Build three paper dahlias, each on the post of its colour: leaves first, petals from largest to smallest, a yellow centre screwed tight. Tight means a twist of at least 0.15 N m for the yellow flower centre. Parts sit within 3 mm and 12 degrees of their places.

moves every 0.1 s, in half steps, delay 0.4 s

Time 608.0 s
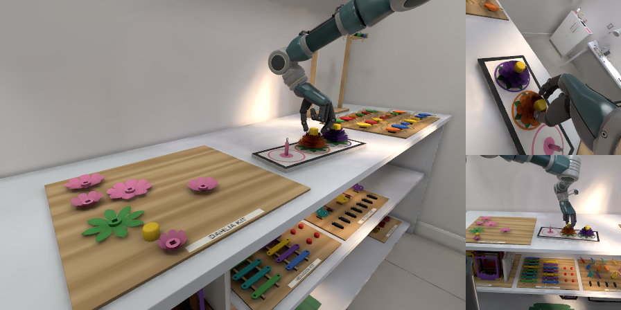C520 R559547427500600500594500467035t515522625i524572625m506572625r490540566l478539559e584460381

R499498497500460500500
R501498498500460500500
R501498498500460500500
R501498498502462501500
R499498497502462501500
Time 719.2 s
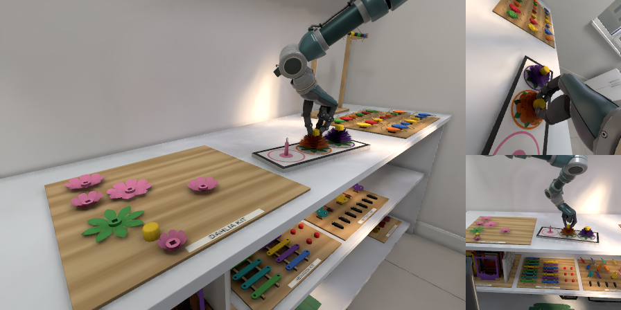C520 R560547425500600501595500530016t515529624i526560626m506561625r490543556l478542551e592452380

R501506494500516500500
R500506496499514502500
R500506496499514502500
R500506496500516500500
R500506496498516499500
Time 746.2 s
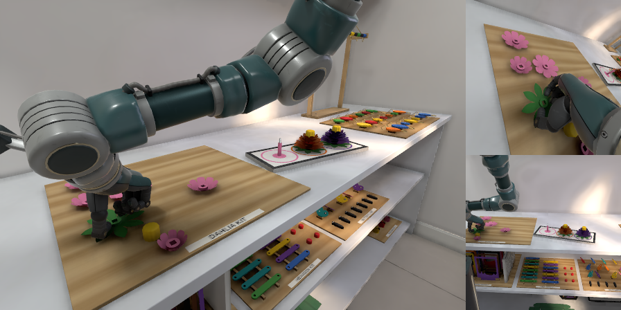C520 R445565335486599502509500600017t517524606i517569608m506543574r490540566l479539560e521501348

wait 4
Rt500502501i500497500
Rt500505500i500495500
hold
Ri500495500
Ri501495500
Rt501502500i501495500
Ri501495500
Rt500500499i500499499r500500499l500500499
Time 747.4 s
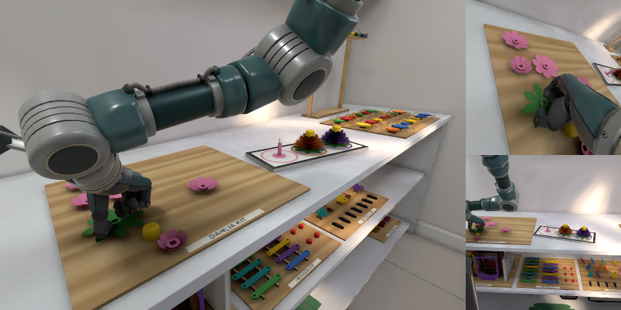C520 R445565335486599501509500600011t517529606i517565608m506543574r490540566l479539560e521502348

Rt500502498i500497497m500500497r500500497l500500497
Rt500503498l501500497
Rt500504499i501495498m500500497r500500497
Rt500502500i501496499m500500497r500500497l501501497
Rm500500497r500500497
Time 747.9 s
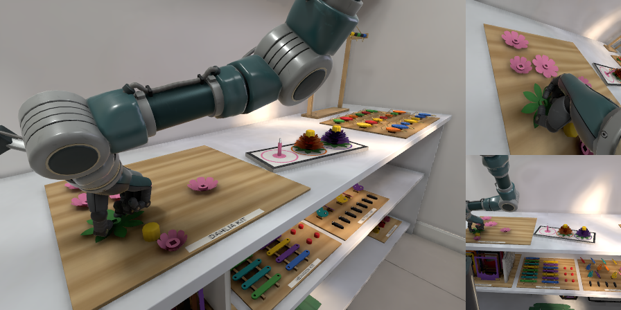C520 R445565335486599501509500600008t518529606i518561608m506543574r490540566l479539560e521502348

Rm500500497r500501498
Rt499501499l500500499
hold
hold
hold
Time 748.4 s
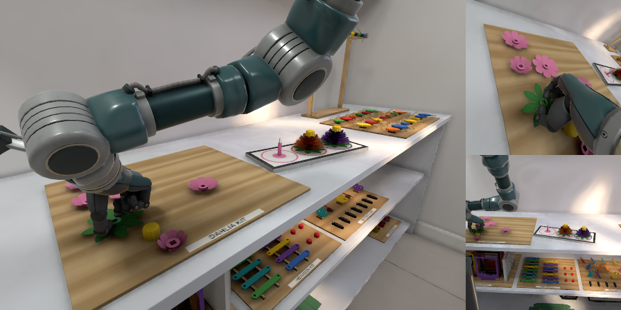C520 R445565335486599501509500600007t518531606i518562608m506543569r490540561l479540555e521502348

R502498496
hold
R501496498
R501492498
R499484497
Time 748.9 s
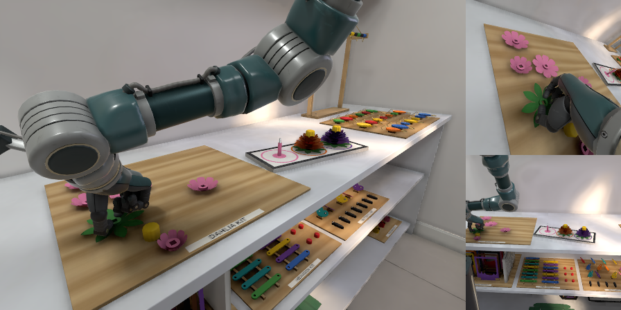C520 R445565335486599501509500600007t518530606i518562608m506543568r490541561l479540554e521502348

R501476498
R502470501
R508464506
R519458515500502500500
R532456526500504500500
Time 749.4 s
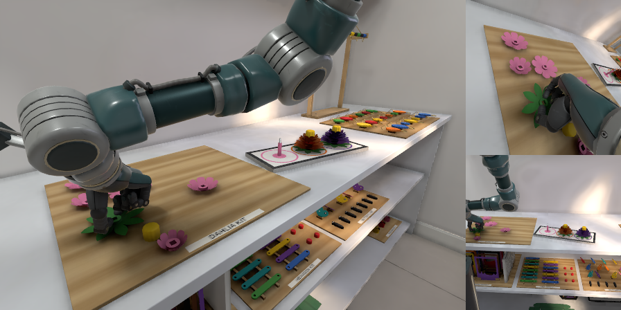C520 R445563334486599502509500600007t517530606i518562608m506543568r490541561l479540554e521501349

R542460534500504500500e536484542
R549464542500504500500
R556468551500504500500t500502499
R563476555498504499500t500501499
R568482559501504498500e568474548
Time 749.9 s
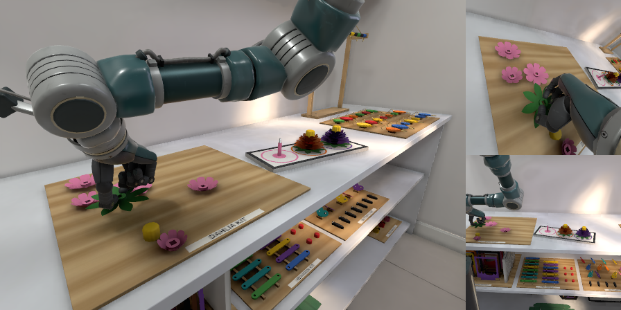C520 R450553339486599502511500599007t517530606i518562608m506543568r490541561l479540554e527499356

R570488560501506498500
R568494559500506500500
R568498559500504500500e574464536
R568498559501504498500
R566496558501506498500
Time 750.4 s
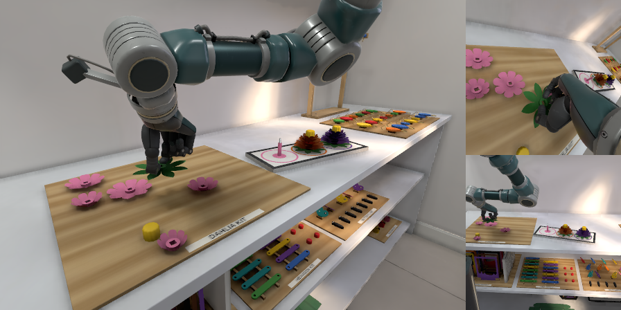C520 R465546352486599502514500599007t517530607i518562608m506543568r490541561l479540554e540494366

R566496558500506500500
R568500559500504500500
R568500559500504500500e567444521
R568500559500506500500
R568500559500506500500
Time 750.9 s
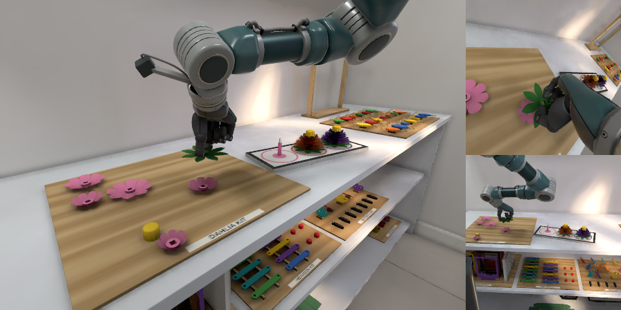C520 R485545370487599502519500598007t517530607i518561608m506543568r490541561l479540554e564483376

R568500559501506498500
R568498559
R568498559500504500500
R564498557502506501500
R558500550502506501500
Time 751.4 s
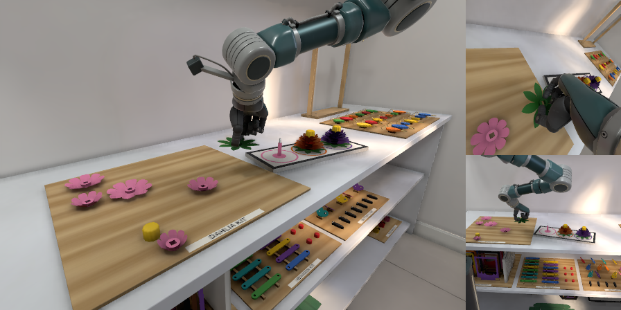C520 R503546387487599503524501597007t517530607i518561608m506543568r490541561l479540554e581468379

R548502544500504500500
R544504539500504500500
R538506532
R533508528501502498500
R525506522501502498500
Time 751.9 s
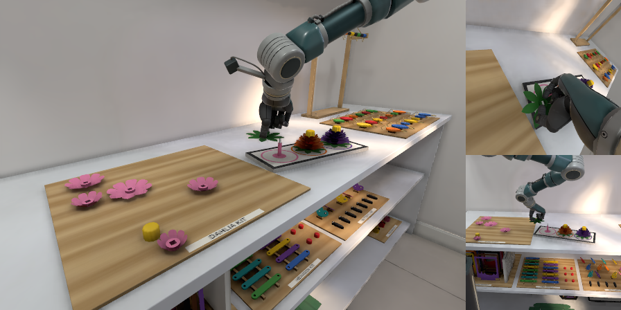C520 R520546402487599504528500596007t517530607i518561608m506543568r490541561l479540554e591454380

R519504515
R512502508
R507502503
R504500502
hold
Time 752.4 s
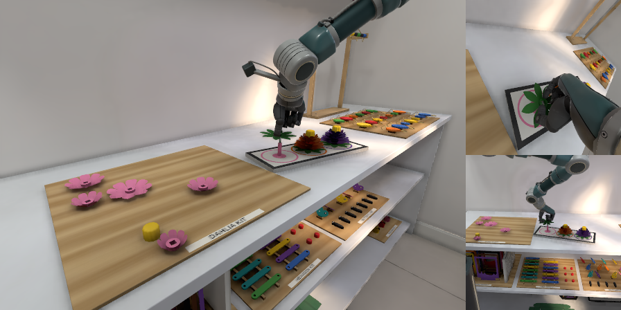C520 R529548410488599504530500595007t517530607i518561608m506543568r490541561l479540554e593450380

hold
hold
R500498496500502500500
R500500496498504499500
R498502495
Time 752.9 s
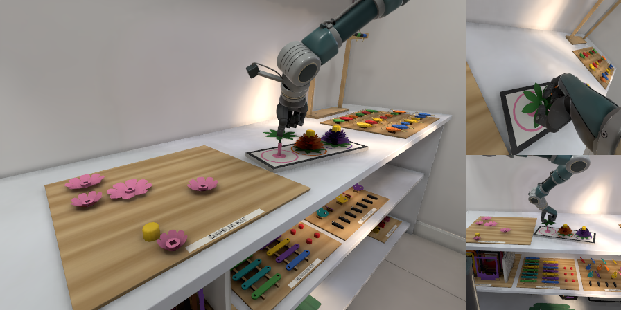C520 R531548412488599504530500595007t517530607i518561608m506543568r490541561l479540554e594449380

R499504497499502497500
R500504496
R500506496
R502508496
R501508498
R501508498
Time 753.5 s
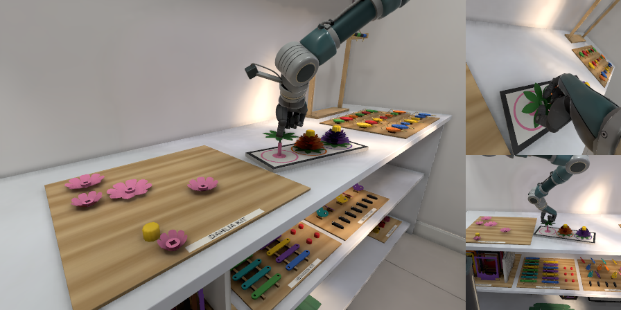C520 R530549411489599503532501595007t517530607i518561608m506543568r490541561l479540554e593451380

R501506498
R499506497
R499506497
R500506496
hold
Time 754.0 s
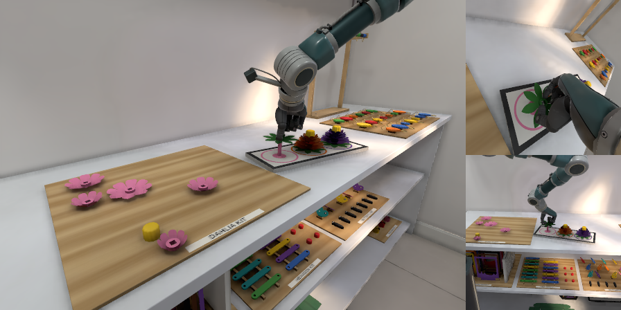C520 R530552411489599503533501595007t517530607i518561608m506543568r490541561l479540554e592453379

R501498498
hold
R501498498
hold
R501500498499500497500
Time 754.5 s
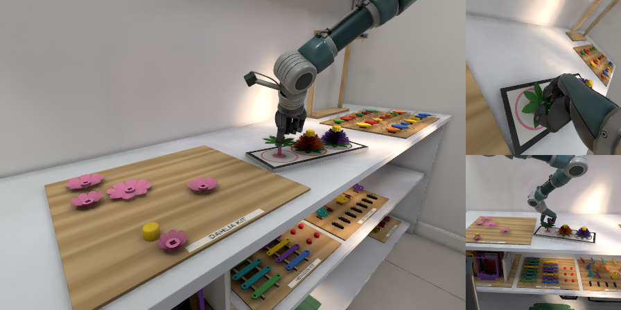C520 R530553411489599503532501595007t517530607i518561608m506543568r490541561l479540554e592454379

hold
R500500500
hold
R501502498
hold
R500502496
R499504497e494498504
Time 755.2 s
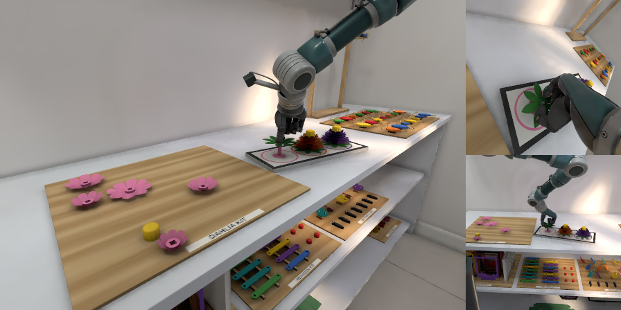C520 R530553411490600502533501595007t517530607i518561608m506543568r490541561l479540554e592454379

R501508498
R501508498
R502510496t501502498i500497499
R502510496
R502510496
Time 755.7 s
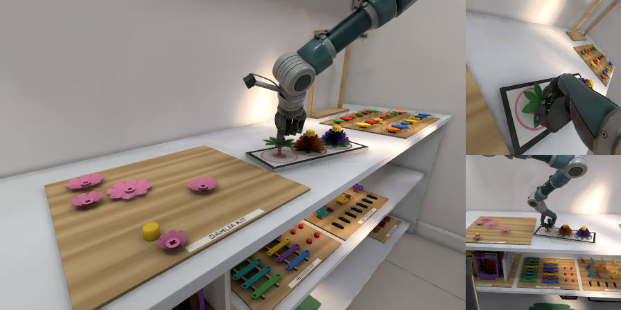C520 R530554411491600502532501595007t517530607i518561608m506543568r490541561l479540554e591454380

R501510498
R501510498
R501508498
R501508498
R501510498
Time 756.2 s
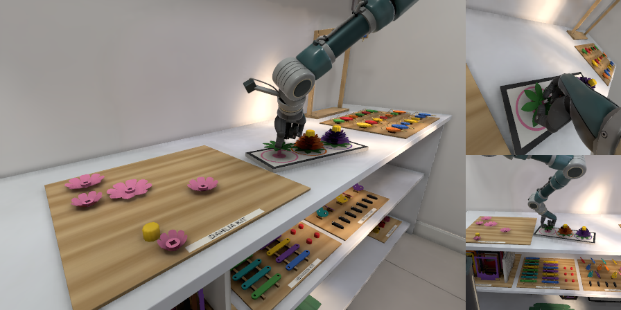C520 R530557411490600502532501595007t519530606i518562608m506543568r490541561l479540554e590456380

R501510498
R501510498
R501510498
R501510498t499501499
R501508498
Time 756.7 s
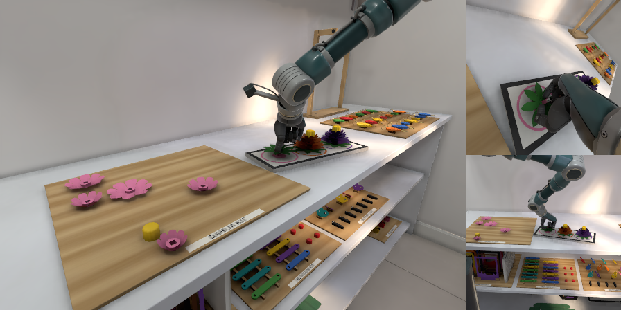C520 R530560411490600502532501595007t519530606i518562608m506543568r490541561l479540554e589458379

R499506497t499502498i501496498
R499504497t499503498m500501499r500501499l500501499
hold
Rr500501498
hold
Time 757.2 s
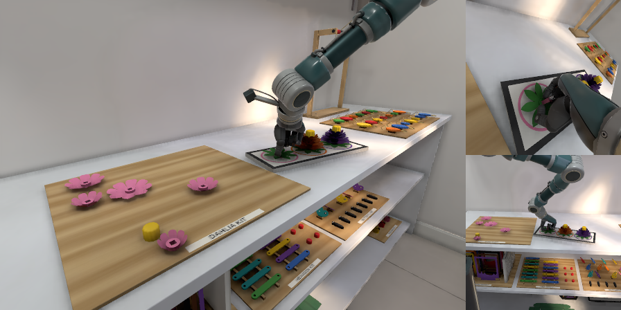C520 R530563411490600503532501595008t518530606i518561608m506543568r490541561l479540554e589460379

hold
Rt499501499i500498499
Rt500499500i500499500r500500501
Ri500501500
Rt500498500i500502500
Rt500497501i500503500
Rt500497500i500504500
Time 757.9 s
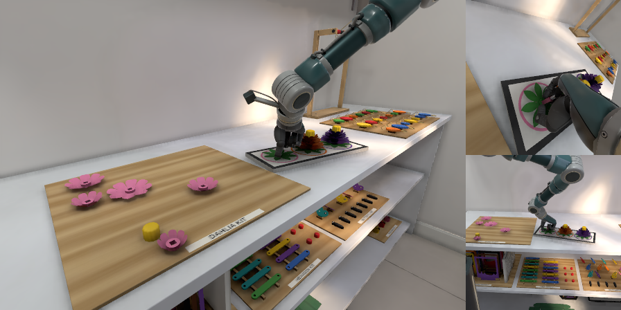C520 R530563411490600502533501595008t518531606i518562608m506544567r490542559l479541553e589460379

Rt499495500i499506499m500500502r500500502l500500502
Rm500498505l500500503
Rt499498500m500499506r499500503
Rm500499506
Rm500500505r500500502l500500502
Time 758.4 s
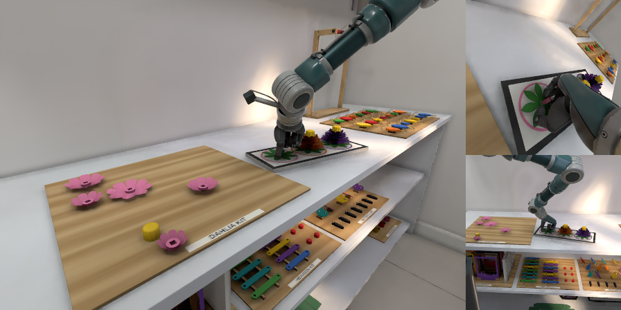C520 R530563411490600503533501595012t518527607i518565608m506544567r490542560l479541553e589460379

Rm500501505r500500502
Rm500501501
Rm500501499r500499501l500499501
Rm500500498r500499501
hold
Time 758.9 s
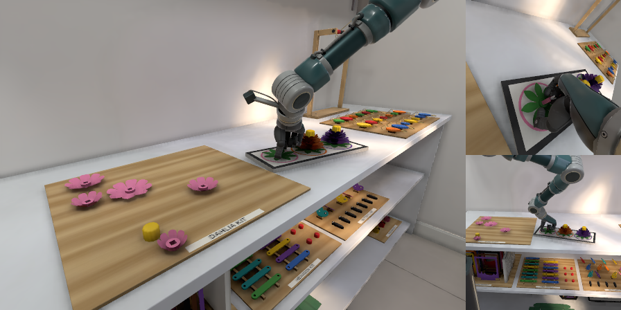C520 R530563411490600502532501595017t517524607i517570607m506543574r490542563l478541557e589460379

Rr500499501l501499501
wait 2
R502496496
R502494496
R501490498
R501486498
R501476498
R499466497
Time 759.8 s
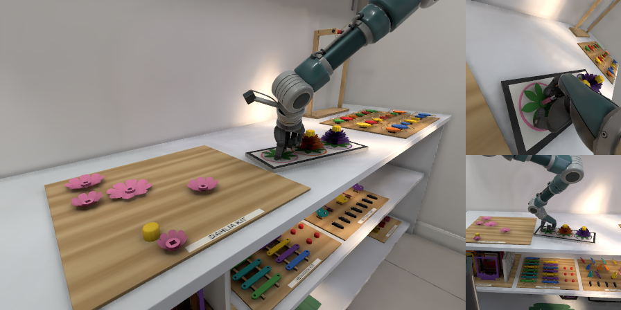C520 R530563411490600503533501595018t517524607i517570607m506544575r490540566l479539559e589460379

R499460497
R501460498
R501462498
R501464498
R501474498
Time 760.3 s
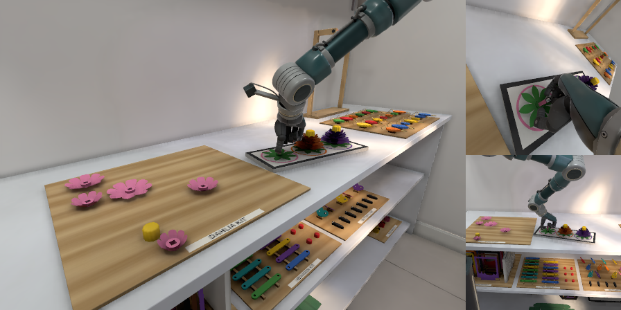C520 R530557411490600503533501595018t517524607i517570607m506544575r490540566l479539559e591456380

R500484496
R497492497
R492496494500498500500
R483496488500496500500
R475494482500494500500
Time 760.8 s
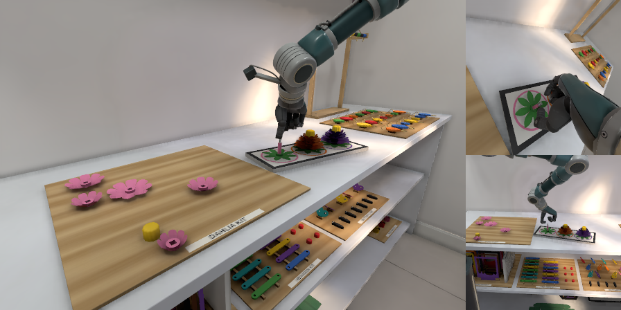C520 R530549411490600503533501595018t517524607i517570607m506544575r490540566l479539559e593450380

R466492478500494500500
R459490475501492503500
R450492471501490503500
R441496465500488500500
R430500460500486500500
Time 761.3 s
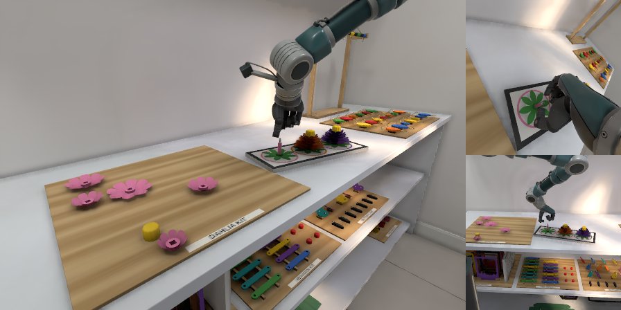C520 R527548409490600502530501595018t517524607i517570607m506544575r490540566l479539559e592452380

R421500456501484503500
R420500453501484503500e455544502
R420500453500484500500
R422500454500484500500
R423502452499484502500
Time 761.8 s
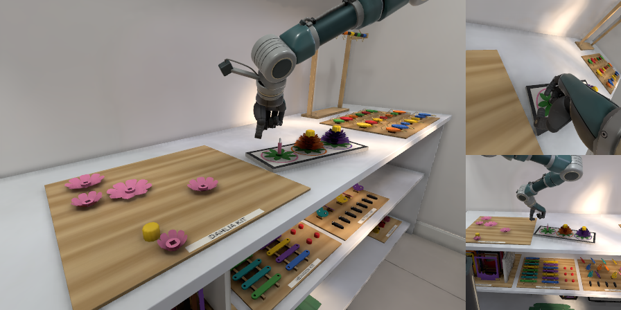C520 R510546401489599501519501598018t517524607i517570607m506544575r490540566l479539559e584463380

R423502452501484503500
R422502454501482503500
R422502454502482501500e441530491
R422504454500484500500
R420504453499484502500
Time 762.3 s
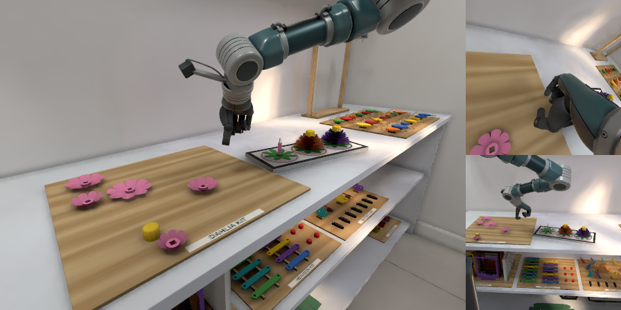C520 R489547389488599499504501600018t517524607i517570607m506544575r490540566l479539559e570475379

R421504456501484503500
R421508456501484503500
R424514455501484503500e436520482
R431520458501486503500
R439518466500488500500
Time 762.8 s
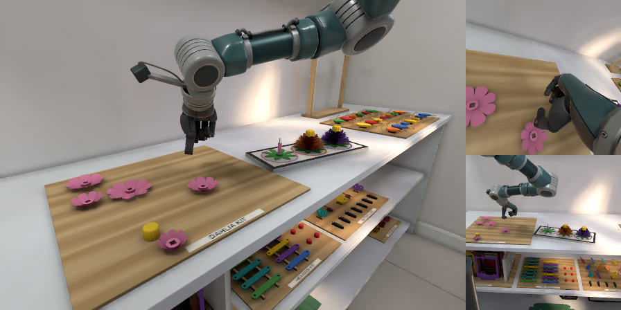C520 R469548378488599498490501599018t517524607i517570607m506544575r490540566l479539559e556482377

R449518468500488500500
R455516473501490503500
R466514478501492503500
R473510481500494500500
R482506485500496500500
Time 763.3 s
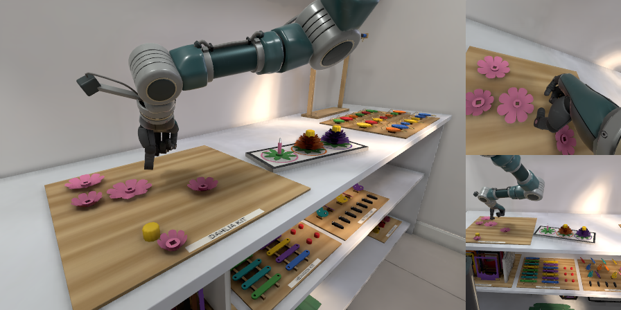C520 R448553367487599496476501597018t517524607i517570607m506544575r490540566l479539559e537489370

R489504491
hold
hold
hold
hold
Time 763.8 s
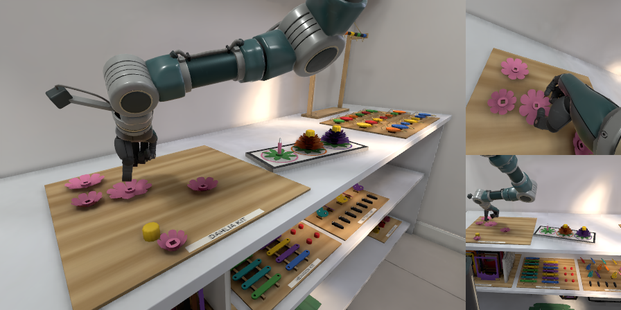C520 R440556363487599496470500595018t517524607i517570607m506544575r490540566l479539559e532491367

R501500498
R501504498
R501508498
R502508496
R501508498
R501508498
R501508498e498496504
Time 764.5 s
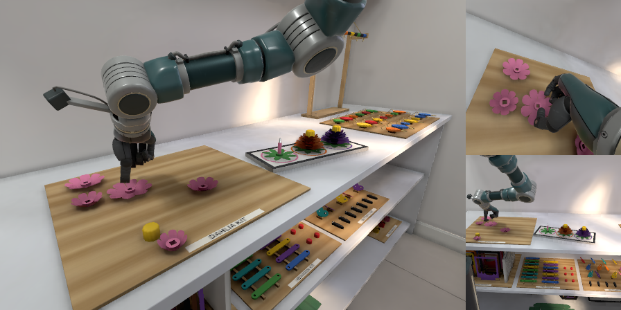C520 R440557363487599496470500595018t517524607i517570607m506544575r490540566l479539559e532491366

R501508498
R500506500
R500508496
R500508496
R501508498
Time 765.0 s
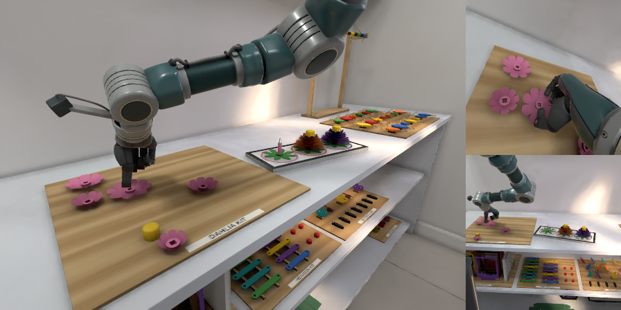C520 R440559363487599496470500595018t517524607i517570607m506544575r490540566l479539559e532491366

R501508498
R501508498
R501508498
R501508498
R501508498
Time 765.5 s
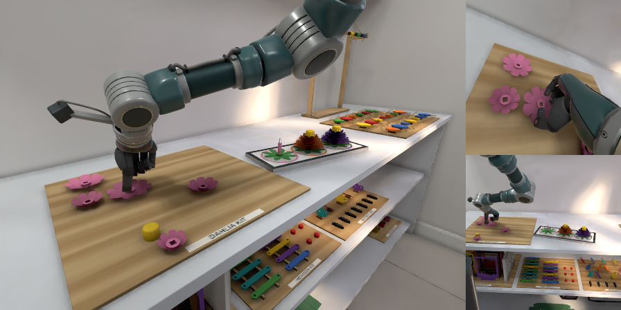C520 R440562363487599496470500595018t517524607i517570607m506544575r490540566l479539559e531492365

R501506498
hold
R501502498
hold
R501502498
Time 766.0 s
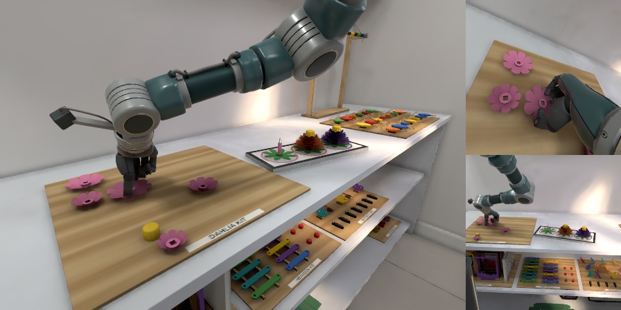C520 R440564363487599495470500595018t517524607i517570607m506544575r490540566l479539559e531493365

hold
R501498498
hold
hold
hold
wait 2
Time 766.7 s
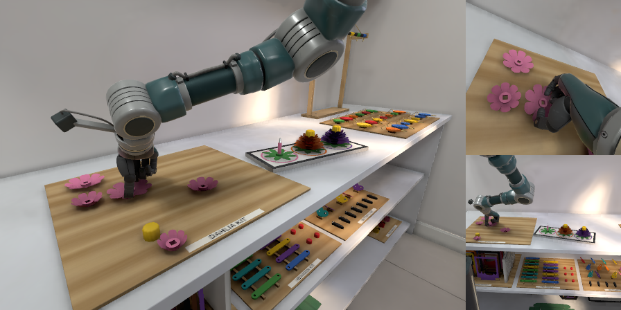C520 R440565363487599496470500595018t517524606i517570607m506544575r490540566l479539559e531493364

Rt500501500i500499500
R499500497t501505500i501495500
R500500496
Ri500495501
Ri500496501
R501500498t500502500i500501500
R501502498
Rt500503500
Rt500503500
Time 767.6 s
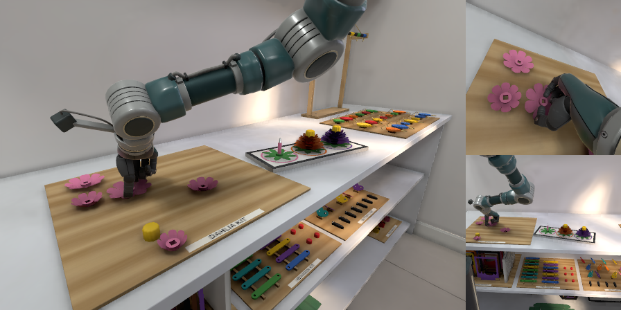C520 R440565363487599496470500595010t518529607i518564608m506544575r490540566l479539559e531493364

Rt500503500
Rt500503500
Rt500500499i500498500m500500499
Rt500502498i500496499m500500497r500500497l500500498
hold
Rt500503498i500496498m500500497r500500497l501500497
Rm500500497r500500497l501501497
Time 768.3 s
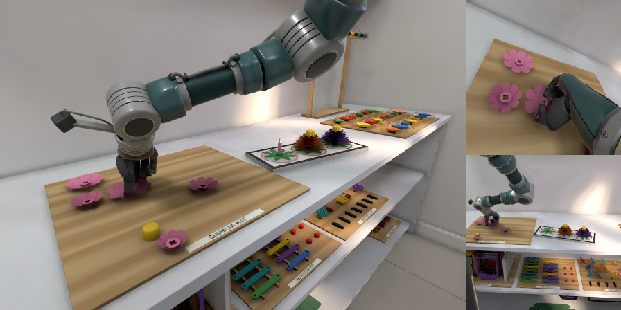C520 R440565363487599495470500595007t518533607i518566608m506544575r490540566l479539559e531493364

Rm500500497
Rt500502499i500498499m500500497r500500497l500500498
Rt500501500i500499500m500500497r500501498l500500498
R501496498l500501499
R501494498m500500499l500501500
R499492497t500502499i500498499m500500501r500501501
R499486497
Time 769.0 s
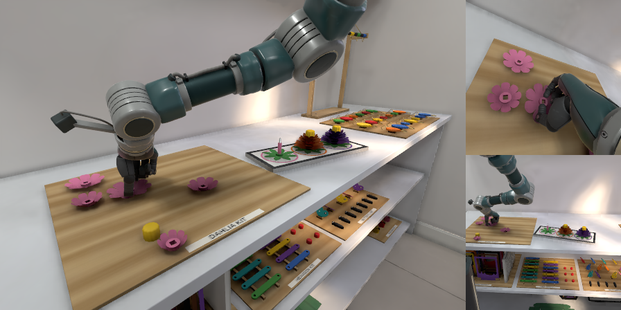C520 R440565363487599496470500595007t518532606i518564607m506544568r490540560l479539554e531493364

R501478498r500500501
R506468501
R512460503
R524454511500502500500
R542452519500504500500
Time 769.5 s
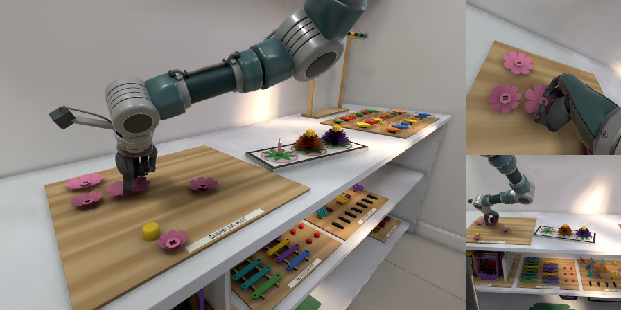C520 R440563363487599496470500595006t518532606i518564607m506544568r490542560l479541554e531493365

R557456525500506500500e550472536
R565462531
R571470537499504497500t500503499i500497499r500500499
R579478540499506497500m500500499l500500499
R582484541501506498500t500502499i500498499r500501498
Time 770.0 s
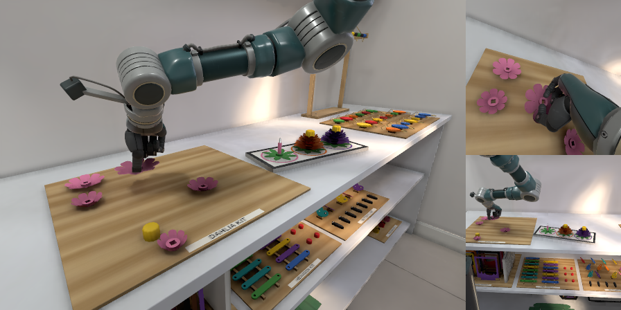C520 R447552366486599496472500596006t518532606i518564607m506544568r490541561l479540554e537490370

R584492542501506498500r500500499
R582496541r500500501l500500501e574454520
R581498543500504500500m500500501
R581498543500506500500
R580500541499506497500
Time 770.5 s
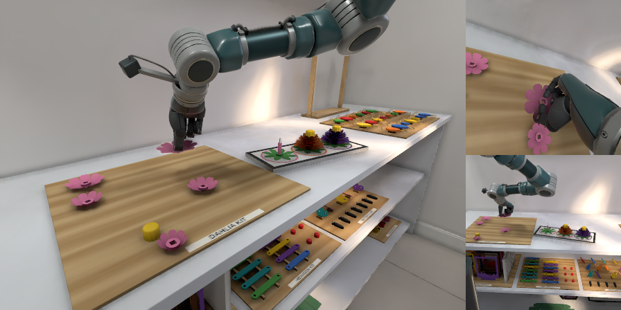C520 R470545378487599497477500597006t517532606i518564607m506544567r490542559l479540553e560480378

R580500541499506497500
R580498542501506498500
R581498543500506500500
R582500541500506500500
R580500541501506498500
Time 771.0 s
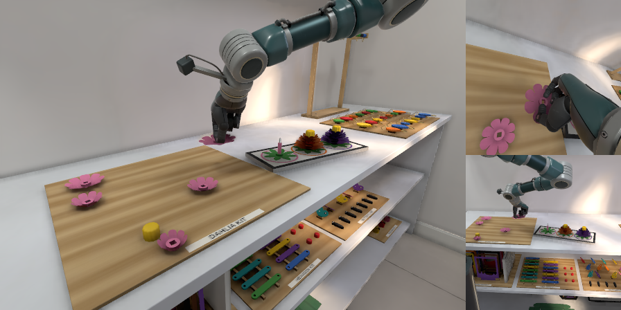C520 R492545390488599497482501598006t517532606i518564607m506544568r490541560l478540555e578467381

R577498539501506498500
R571500537
R565502531500504500500
R557504525
R547506523501504498500
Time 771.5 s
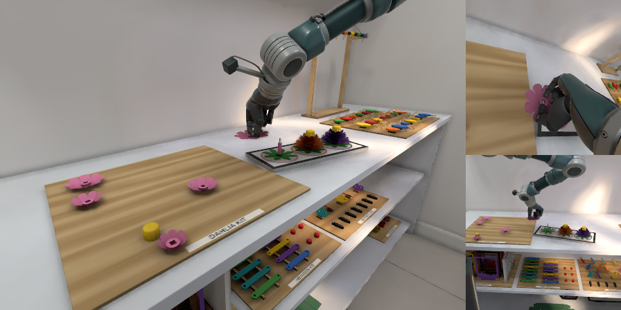C520 R511545401489599497487501599006t517532606i518564607m506544568r490541560l478540555e589454381

R537508519
R529508513
R521506507500502500500
R514502504
R508500501
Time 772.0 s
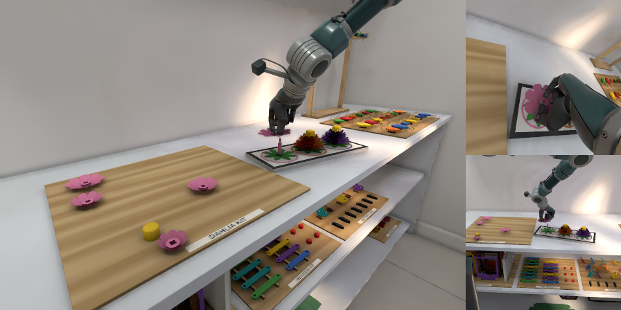C520 R527547409489599498490501599006t517532606i518564607m506544568r490541560l478540555e596444379

hold
hold
hold
R499498497501502503500
R496500498500504504500
